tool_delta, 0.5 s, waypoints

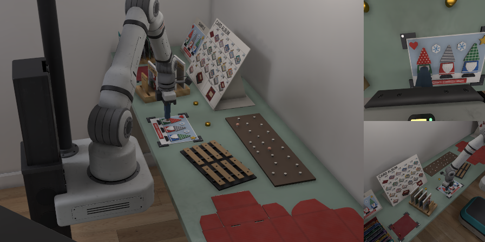R -57 1003 1857, 1 100 1, 27 1 -96, 0. Base. Camera 1035, 0 48 87, 100 0 0

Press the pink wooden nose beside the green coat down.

R500496508500500500501
